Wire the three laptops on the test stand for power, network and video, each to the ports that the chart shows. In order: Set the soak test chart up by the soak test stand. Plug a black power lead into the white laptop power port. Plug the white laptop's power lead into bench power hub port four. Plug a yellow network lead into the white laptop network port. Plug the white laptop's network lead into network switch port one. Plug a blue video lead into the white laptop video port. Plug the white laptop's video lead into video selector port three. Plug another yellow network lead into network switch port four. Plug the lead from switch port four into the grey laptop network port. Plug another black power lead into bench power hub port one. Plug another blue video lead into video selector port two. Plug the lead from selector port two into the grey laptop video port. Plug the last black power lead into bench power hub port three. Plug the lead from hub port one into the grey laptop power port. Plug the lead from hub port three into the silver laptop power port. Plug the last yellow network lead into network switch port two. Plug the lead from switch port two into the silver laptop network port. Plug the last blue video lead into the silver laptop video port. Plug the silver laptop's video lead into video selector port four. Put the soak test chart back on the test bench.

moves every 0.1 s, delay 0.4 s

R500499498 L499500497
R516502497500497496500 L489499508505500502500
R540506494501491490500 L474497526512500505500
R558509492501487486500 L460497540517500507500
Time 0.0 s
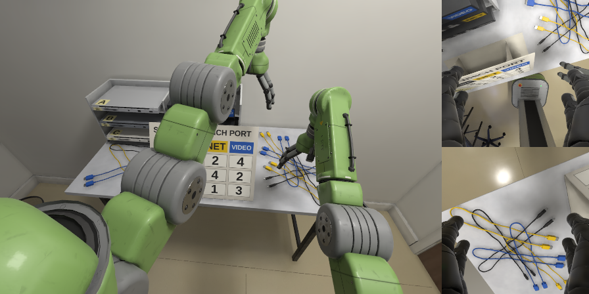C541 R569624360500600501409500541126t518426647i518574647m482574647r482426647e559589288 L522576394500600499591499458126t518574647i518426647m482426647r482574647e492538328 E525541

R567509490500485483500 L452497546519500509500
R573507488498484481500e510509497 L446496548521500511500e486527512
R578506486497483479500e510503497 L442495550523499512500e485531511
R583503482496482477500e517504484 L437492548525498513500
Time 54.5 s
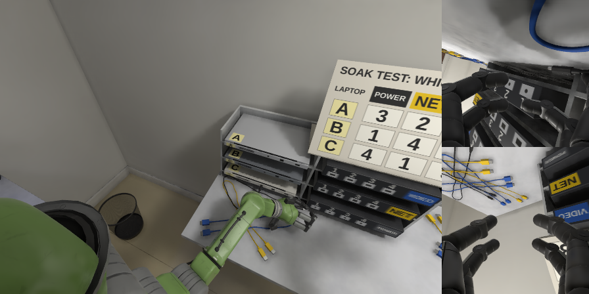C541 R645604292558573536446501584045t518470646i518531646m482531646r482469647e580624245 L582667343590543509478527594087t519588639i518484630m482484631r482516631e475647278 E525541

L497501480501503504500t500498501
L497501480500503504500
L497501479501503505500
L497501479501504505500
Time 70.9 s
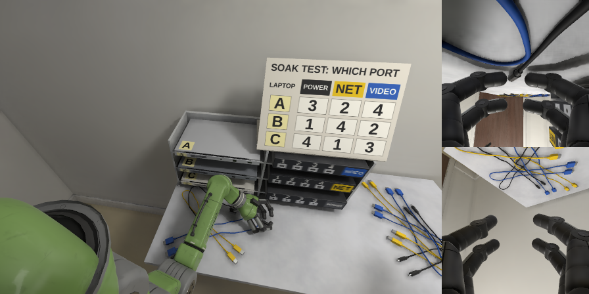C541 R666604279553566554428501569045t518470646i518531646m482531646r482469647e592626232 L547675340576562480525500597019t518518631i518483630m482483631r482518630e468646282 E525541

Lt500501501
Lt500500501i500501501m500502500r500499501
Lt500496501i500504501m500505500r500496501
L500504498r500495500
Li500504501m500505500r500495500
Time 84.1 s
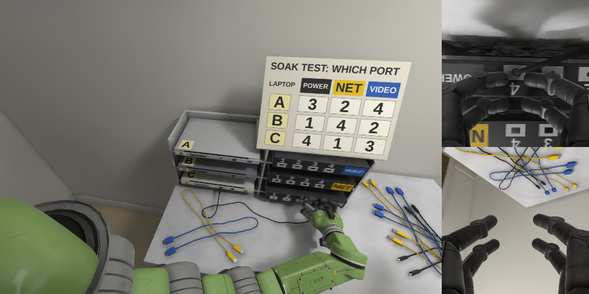C541 R665603279553566554428501569045t518470646i518531646m482531646r482469647e591625232 L590661354512534593401500512016t519516630i518484631m482484630r482516631e509633274 E525541

L496487476486499502500
L496484475481500503500
L496483476480500503500
L497485481483500502500
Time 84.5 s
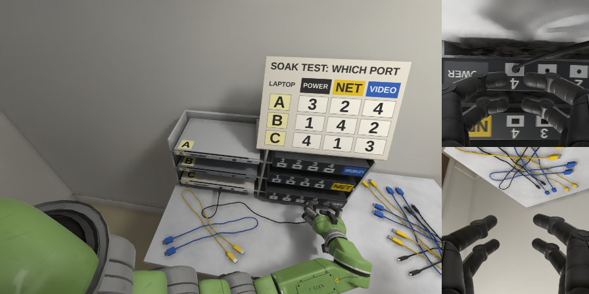C541 R665603279553566554428501569045t518470646i518531646m482531646r482469647e591625232 L589660347512538592401500513016t519516630i518484631m482484630r482516631e507635271 E525541

L497491486488500502500
L498496493493500501500
hold
L498498500
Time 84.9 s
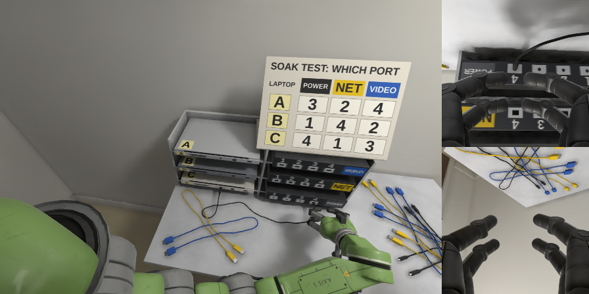C541 R665603279553566554428501569045t518470646i518531646m482531646r482469647e592625232 L588654337510560579401500513016t519516630i518484631m482484630r482516631e507633270 E525541

hold
B499501500
B495506500
B486516500
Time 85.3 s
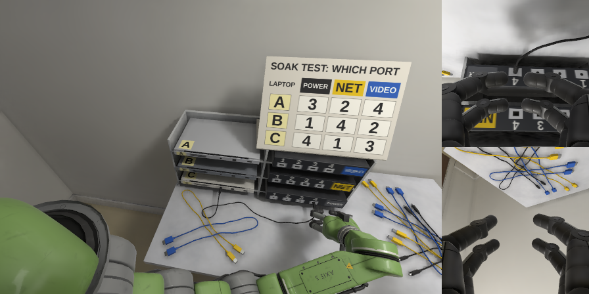C541 R665603279553566554428501569045t518470646i518531646m482531646r482469647e591625232 L588653334510566574401500513016t519516630i518484631m482484630r482516631e508632271 E525541

B476527501
L494497498 B467536501
B462542501
B461545501
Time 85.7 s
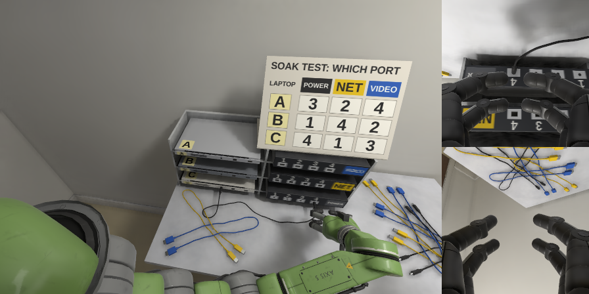C541 R665604279552566554428501569045t518470646i518531646m482531646r482469647e590625232 L587653334509567574401500513016t519516630i518484631m482484630r482516631e507632270 E525541

B463543501
B467537501
B474528500
B484518500
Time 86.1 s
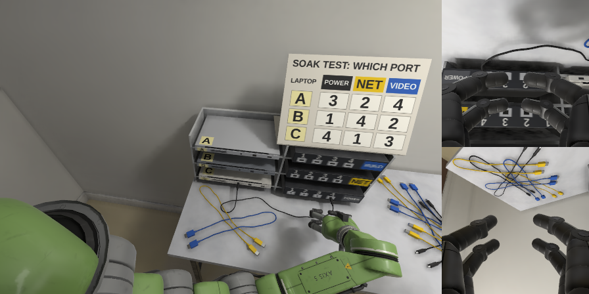C541 R664603279553566554428501569045t518470646i518531646m482531646r482469647e590625232 L587653334510567574401500513016t519516630i518484631m482484630r482516631e507632270 E525541

hold
hold
hold
hold
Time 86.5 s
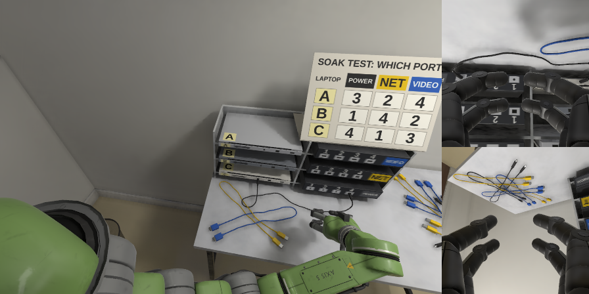C541 R666603279553566554428501570045t518470646i518531646m482531646r482469647e595625233 L589653335510567574401500513016t519516630i518484631m482484630r482516631e512631271 E525541

hold
hold
hold
hold
